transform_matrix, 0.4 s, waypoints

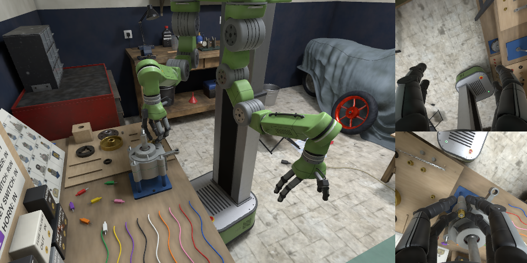R 415 115 163, 0 0 -100, -35 94 1, 16, tips 18 -16 146, 18 16 147, -18 16 146, -18 -16 147. L 114 573 70, 0 0 -100, 85 -53 0, 126, tips 18 74 147, 18 -74 147, -18 -74 147, -18 74 147. Base. Camera 693 832 645, -47 -71 -52, -83 55 -1
right matrix: -0.936 -0.351 -0.001 0.415 -0.351 0.936 0.005 0.115 0.000 0.005 -1.000 0.163; gripper: 0.016; thumb: 0.018 -0.016 0.146; index: 0.018 0.016 0.147; middle: -0.018 0.016 0.146; ring: -0.018 -0.016 0.147
left matrix: 0.525 0.851 0.003 0.114 0.851 -0.525 0.003 0.573 0.004 0.001 -1.000 0.070; gripper: 0.126; thumb: 0.018 0.074 0.147; index: 0.018 -0.074 0.147; middle: -0.018 -0.074 0.147; ring: -0.018 0.074 0.147
base: 0.000 0.000 0.000

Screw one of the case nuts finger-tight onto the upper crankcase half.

right matrix: -0.334 -0.943 -0.008 0.426 -0.943 0.334 0.001 0.105 0.002 0.007 -1.000 0.162; gripper: 0.017; thumb: 0.018 -0.017 0.147; ring: -0.018 -0.017 0.147
left matrix: 0.525 0.851 0.002 0.114 0.851 -0.525 0.002 0.573 0.003 0.001 -1.000 0.070
